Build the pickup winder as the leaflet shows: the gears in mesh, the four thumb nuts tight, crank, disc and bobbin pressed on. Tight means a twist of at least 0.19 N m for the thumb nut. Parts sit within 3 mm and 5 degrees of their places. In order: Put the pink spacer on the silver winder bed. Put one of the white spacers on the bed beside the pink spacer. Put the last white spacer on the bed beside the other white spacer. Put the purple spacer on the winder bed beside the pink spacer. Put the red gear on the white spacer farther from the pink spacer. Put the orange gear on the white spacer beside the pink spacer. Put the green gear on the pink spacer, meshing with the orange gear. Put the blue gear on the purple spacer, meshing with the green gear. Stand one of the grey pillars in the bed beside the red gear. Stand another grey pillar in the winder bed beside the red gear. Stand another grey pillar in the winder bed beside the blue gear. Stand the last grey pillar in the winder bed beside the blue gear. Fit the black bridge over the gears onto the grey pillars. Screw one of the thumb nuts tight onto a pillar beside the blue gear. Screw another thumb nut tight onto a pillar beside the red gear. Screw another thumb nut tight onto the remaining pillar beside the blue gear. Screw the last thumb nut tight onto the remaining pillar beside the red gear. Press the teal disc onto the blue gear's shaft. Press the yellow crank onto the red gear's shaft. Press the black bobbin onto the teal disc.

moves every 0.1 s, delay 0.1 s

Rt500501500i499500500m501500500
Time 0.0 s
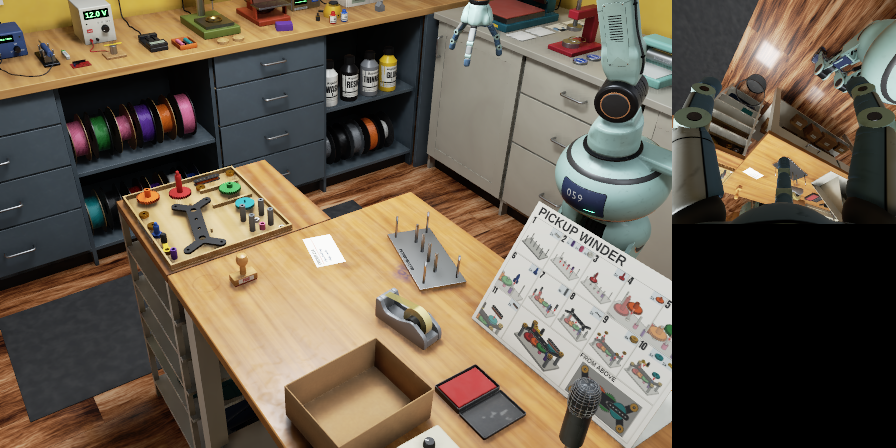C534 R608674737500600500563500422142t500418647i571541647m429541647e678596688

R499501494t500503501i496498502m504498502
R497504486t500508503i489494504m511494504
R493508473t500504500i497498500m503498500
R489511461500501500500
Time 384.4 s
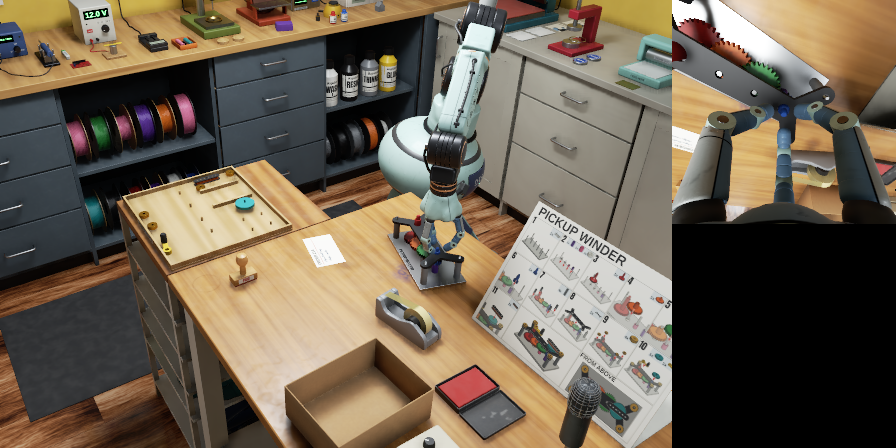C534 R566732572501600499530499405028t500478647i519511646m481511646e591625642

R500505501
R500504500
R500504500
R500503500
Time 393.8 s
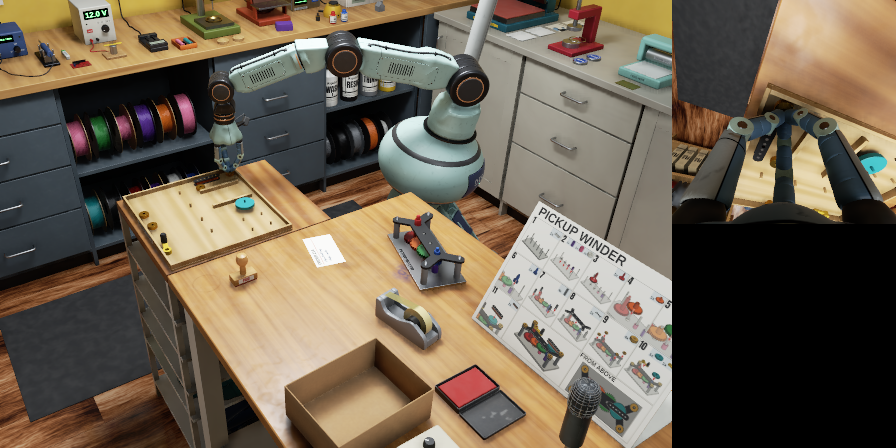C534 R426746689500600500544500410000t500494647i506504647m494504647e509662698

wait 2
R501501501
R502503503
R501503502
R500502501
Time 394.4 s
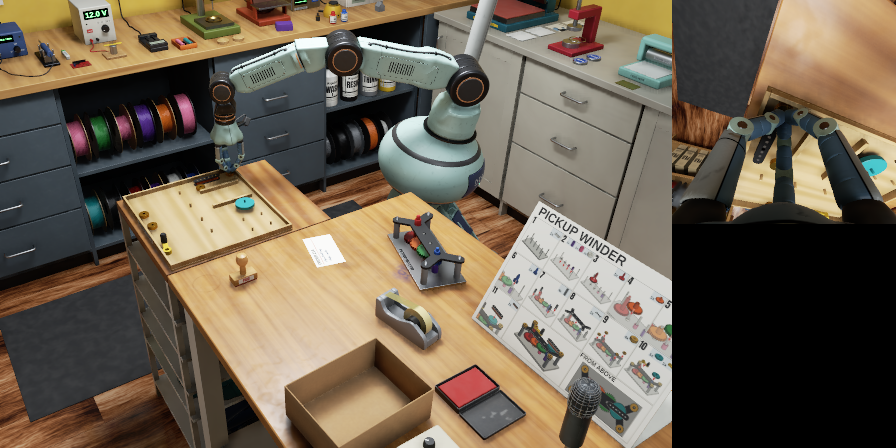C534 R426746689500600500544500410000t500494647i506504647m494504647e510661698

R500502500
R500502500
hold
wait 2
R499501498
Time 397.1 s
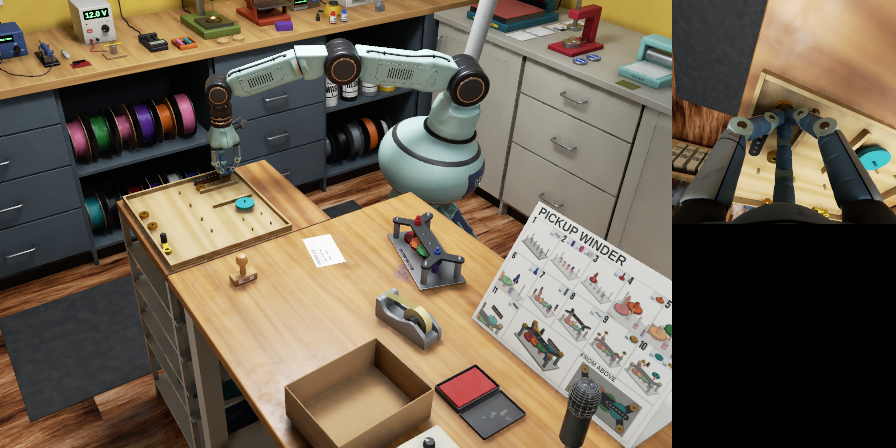C534 R424746685500600500544500410000t500493647i506504647m494504647e509666697

R500502501
R500503500
R500503500
hold
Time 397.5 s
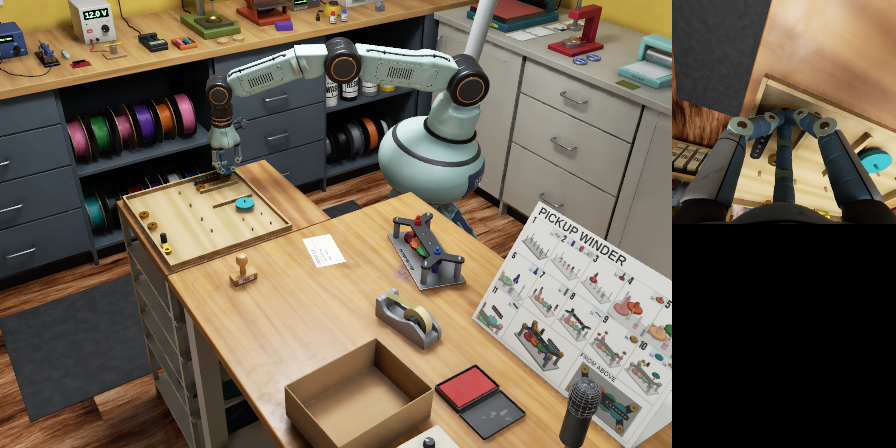C534 R424747686500600500544500410000t500494647i506504647m494504647e509666697

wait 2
R500502499
hold
R499502498
R498503497
R498503496
R499502496
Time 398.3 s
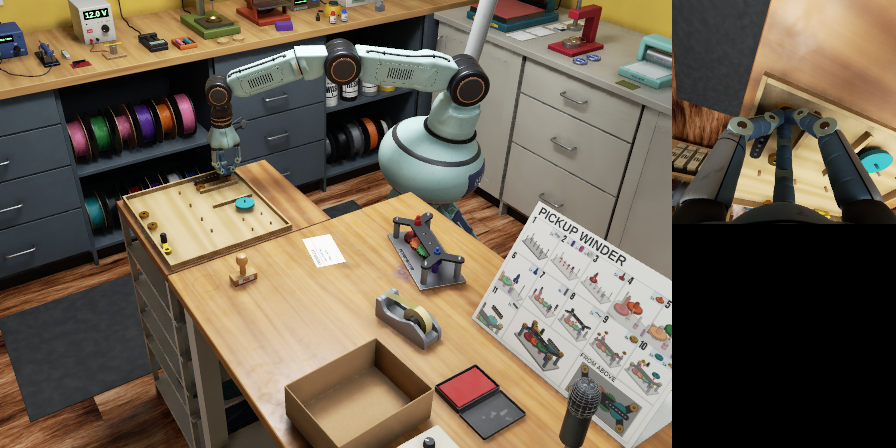C534 R424747685500600500544500410000t500494647i506503647m494504647e508667697

R499502496
R499502497
R499502497
R499503496
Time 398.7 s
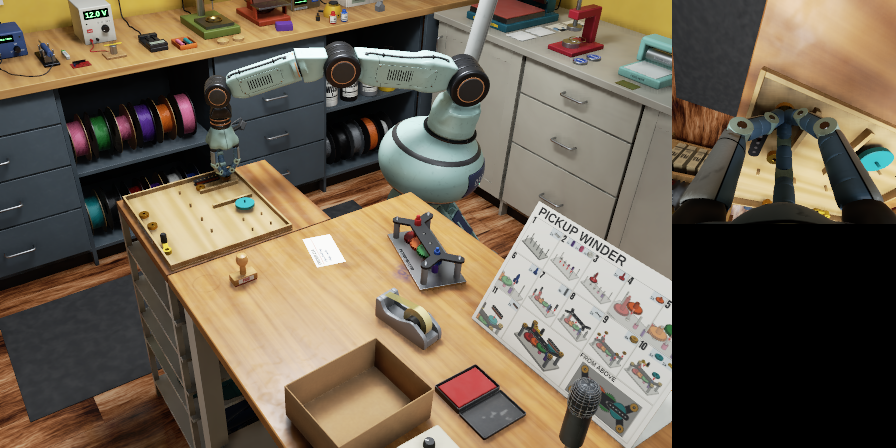C534 R423747684500600500544500410000t500493647i506503647m494504647e508669696

hold
hold
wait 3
R499502498
R498502497
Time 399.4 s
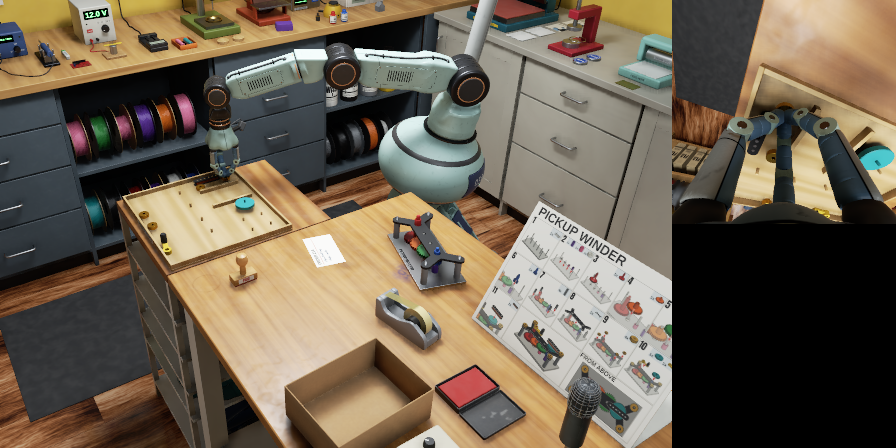C534 R423747683500600500544500410000t500493647i506503647m494504647e508670696

R498502497
R499502497
hold
Ri488493493
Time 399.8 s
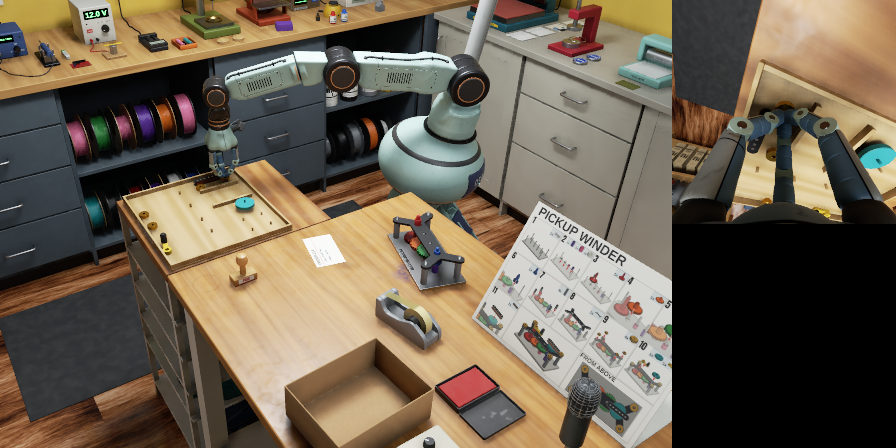C534 R423747682500600500544500410000t500494647i506504647m494504647e508672695

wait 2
R500500499
R500498499
R500497500t500505497i493496495m507496495
R501498502t500500499i499499498m501499498
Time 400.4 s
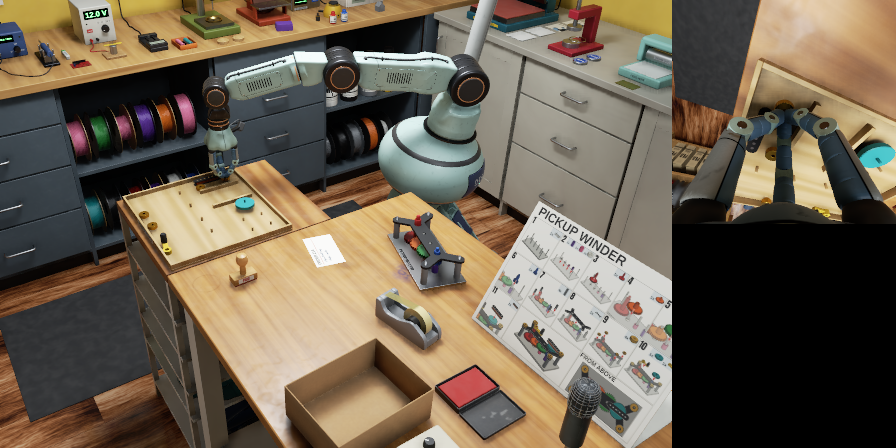C534 R423747682500600500544500410000t500493647i506504647m494504647e508672695

R501499503t500484500i514508500m486508500
R501499502t500484500i514508500m486508500
Rt500486500
hold
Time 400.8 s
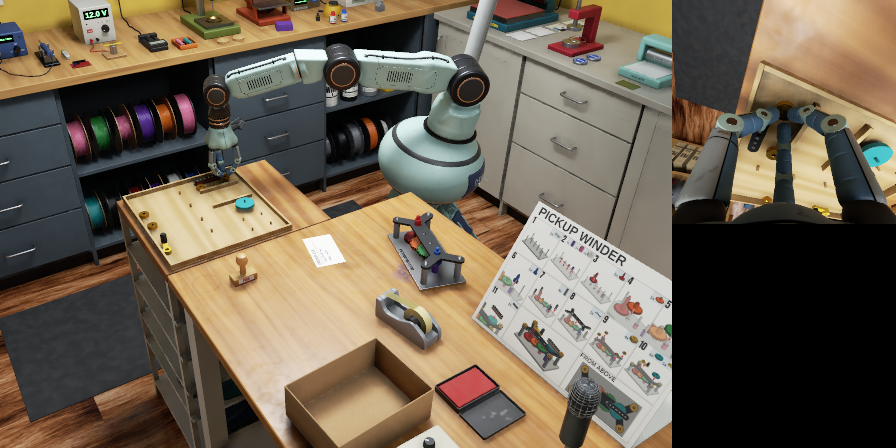C534 R423746682500600500544500410019t500482647i514508646m485508646e508670696

hold
hold
hold
R501502500
R501504500
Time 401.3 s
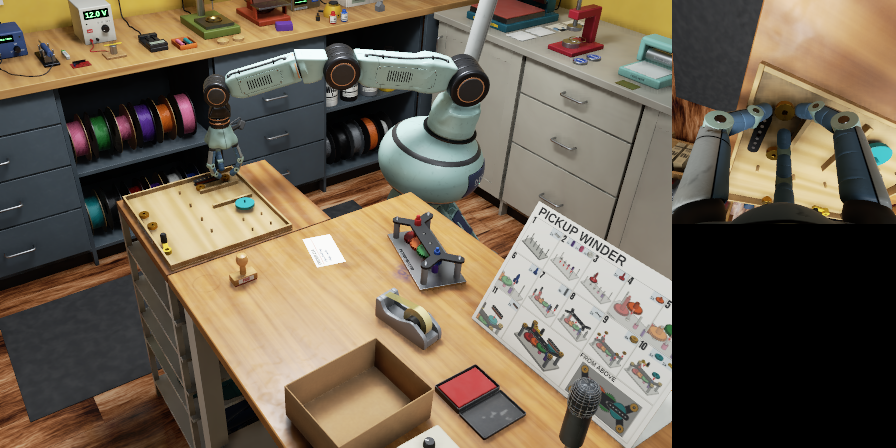C534 R423746682500600500544500410031t500476647i520512647m480512647e508670696

R501504500
R500504500
R500504500
R500504500
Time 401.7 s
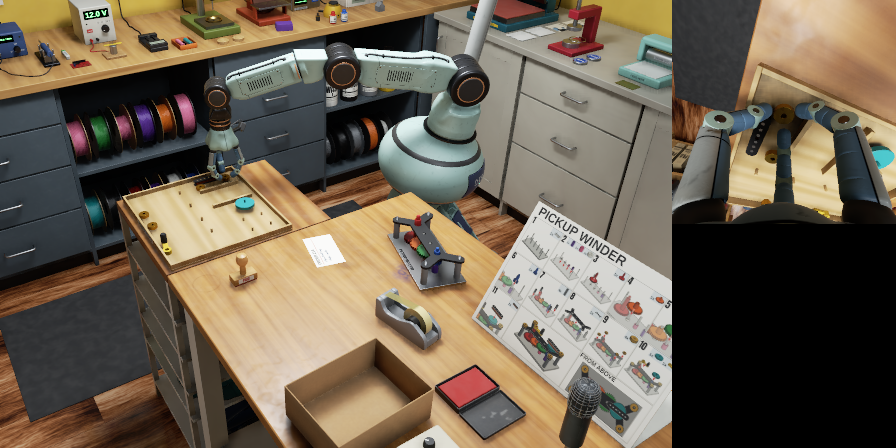C534 R423747683500600500544500410031t500476647i520512647m480512647e508670696

R500504500
R500504500
hold
hold
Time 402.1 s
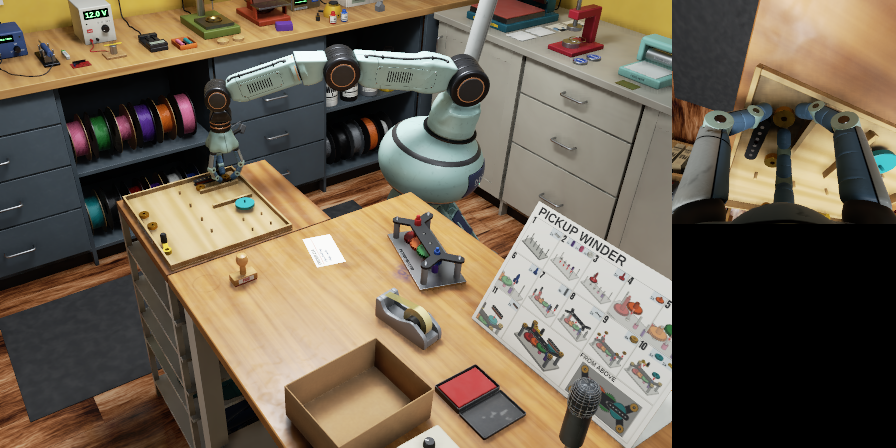C534 R423749683500600500544500410031t500476647i520512647m480512647e508671696

hold
Rt500505500i495497500m504498500
hold
Rt500505500i495497500m504498500
Ri498499500
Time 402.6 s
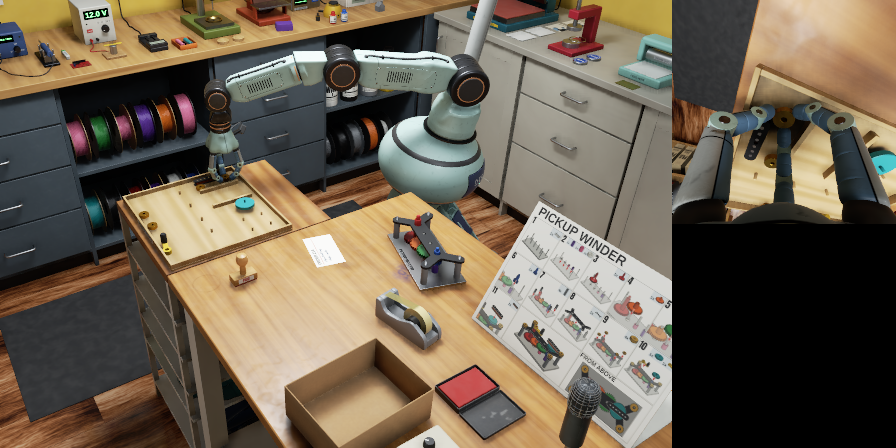C534 R423749683500600500544500410024t500480647i517510647m483510647e508671696

Rt500503498i495497497m504497498
Rt500506497i491495495m508495496
Rt500507497i490494495m510495495
Rt500507497i492495496
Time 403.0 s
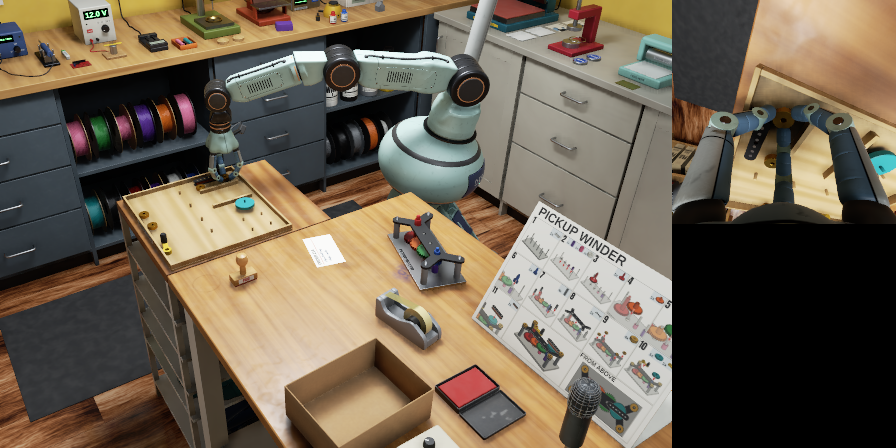C534 R423749683500600500544500410021t500481646i515509646m483509646e508671696

Rm509496496
hold
hold
R500497500
R500495500
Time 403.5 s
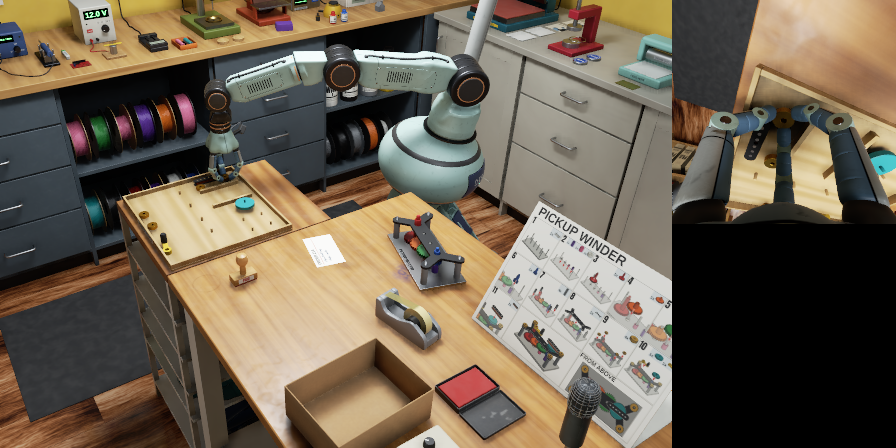C534 R423749683500600500544500410021t500481646i515509646m484509646e508671696

R500493501
R500491501
R500490500
R500491500
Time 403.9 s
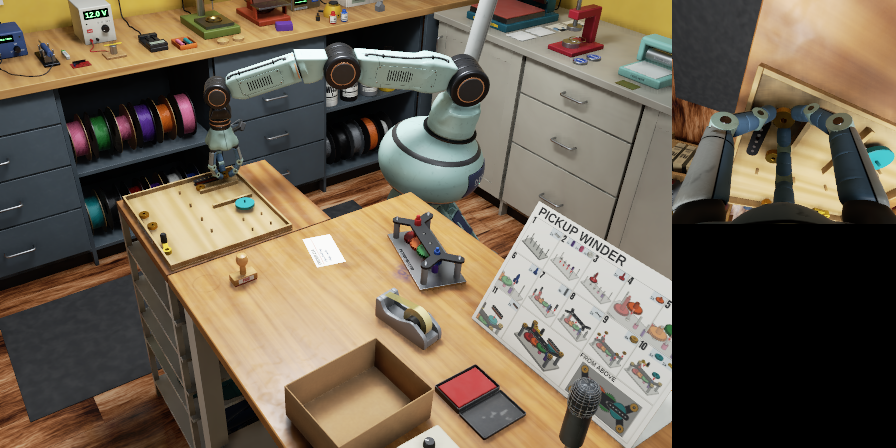C534 R423747683500600500544500410021t500481646i515509646m484509646e508669696

R500494500
hold
hold
hold
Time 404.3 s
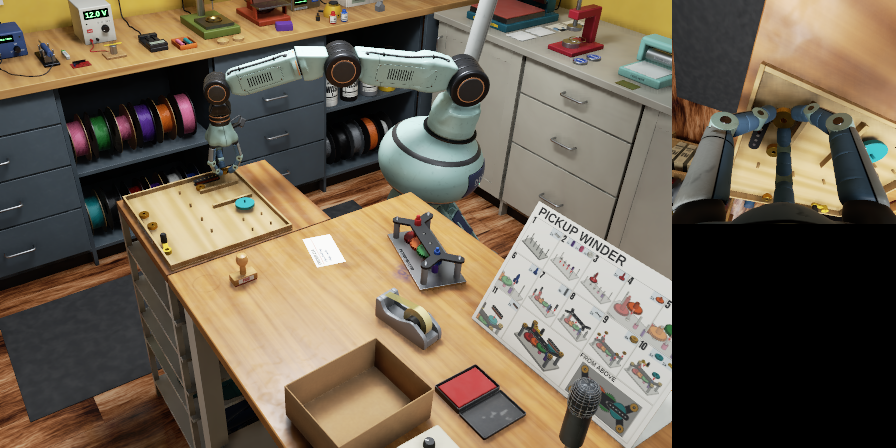C534 R423744683500600500544500410021t500481646i515509646m484509646e508668696

hold
R503486497
R507473492500499500500
R517474483500495500500t500507497i491494495m509495495
R527483474500492499500t500506497i492495496m508495496
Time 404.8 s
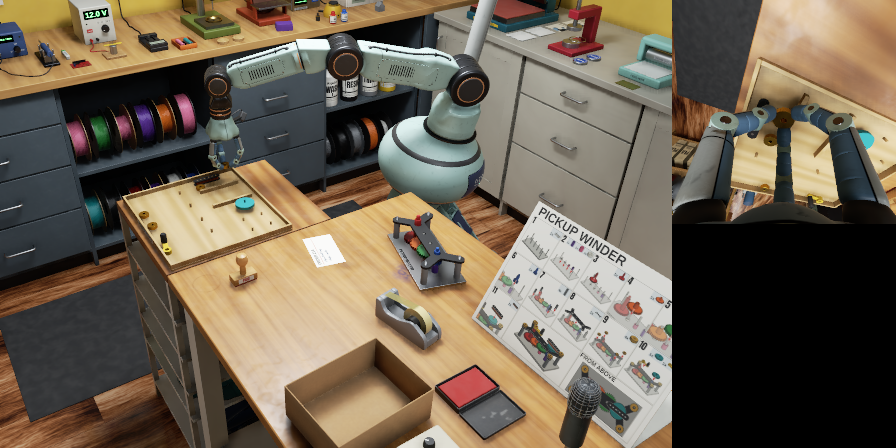C534 R427736679500600500547500412021t500481646i515509646m484509646e512658693

R532488470500490499500
R533488470500489499500t500508497i490494495m510495495
R533488470500489499500t500509496i489493494m512494494
R533488469500489499500t500510496i488492494
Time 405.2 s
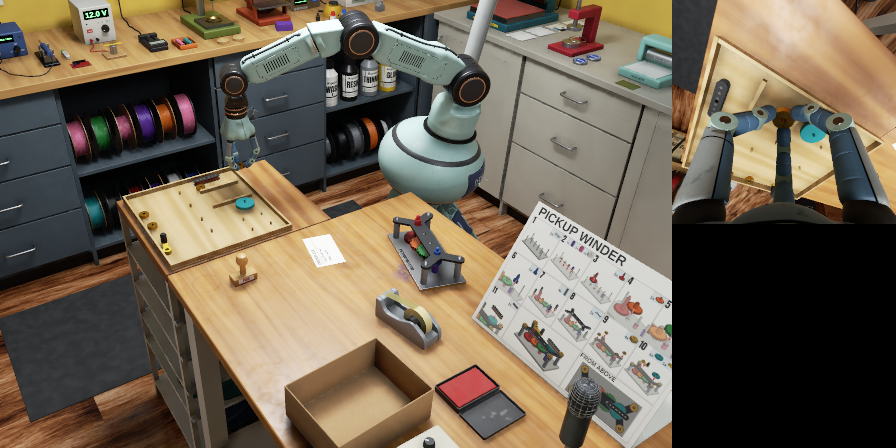C534 R441731666500600500560500420020t500481646i515509646m484509646e521641686

R532487469500490499500
R531486470500490499500
R531488471500489499500m512493494
R531491471500489499500t500508496i489494494m511494494
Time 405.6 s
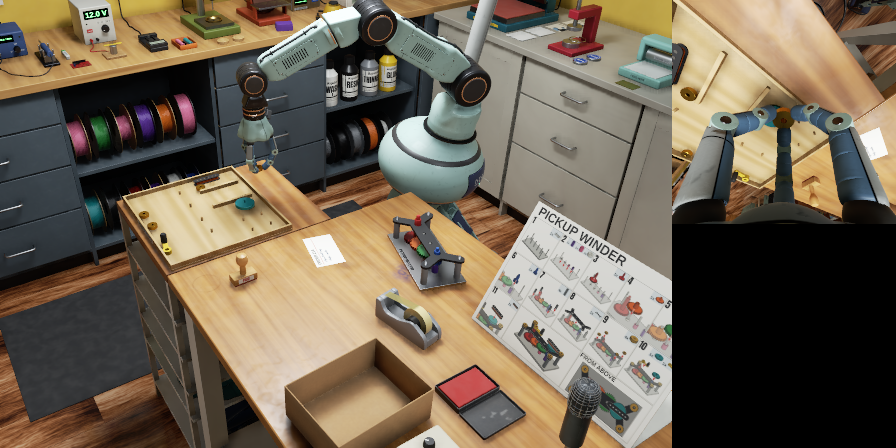C534 R455726653501600500572500431020t500482646i515508646m484509646e531631679

R532494469499487499500t500507497i491494495m509495496
R533498467499485499500t500508496i489493494m510494494
R534501467500484500500t500507497i491494495m509495496
R536501467500484500500t500506498i492495496m508495497
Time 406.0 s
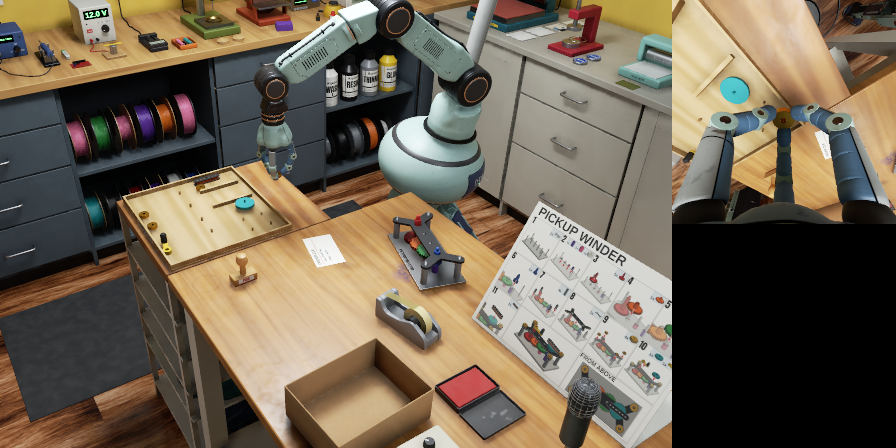C534 R468724641501600500584499445020t500481646i515508646m484509645e538626674

R537500468500484500500
R536500469500483499500t500507497i491495496m509495496
R535500468500483499500
R535500468500484499500
